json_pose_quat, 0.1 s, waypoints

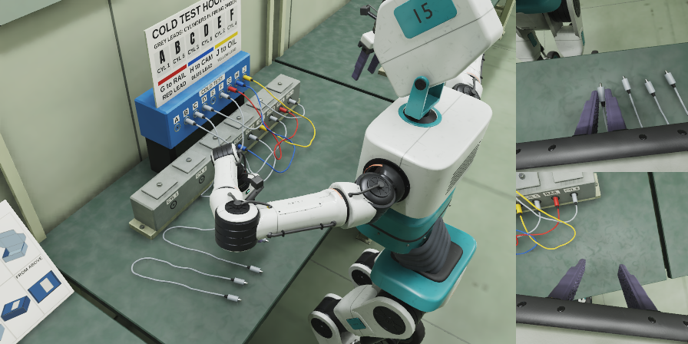R 401 -348 261, 25 -6 -97, -23 -97 0, 64. L 307 304 76, -40 -5 -91, -14 99 0, 13. Base. Camera -230 967 1103, 47 -57 -68, -76 -65 1
{"right": {"position": [0.401, -0.348, 0.261], "rotation": [0.015, 0.985, -0.116, 0.127], "gripper": 0.064}, "left": {"position": [0.307, 0.304, 0.076], "rotation": [0.207, 0.071, -0.976, 0.013], "gripper": 0.013}, "base": [0.000, 0.000, 0.000]}

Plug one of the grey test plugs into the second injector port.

{"right": {"rotation": [0.016, 0.985, -0.117, 0.127], "gripper": 0.065}, "left": {"position": [0.311, 0.301, 0.082], "rotation": [0.211, 0.028, -0.977, 0.006], "gripper": 0.000}}
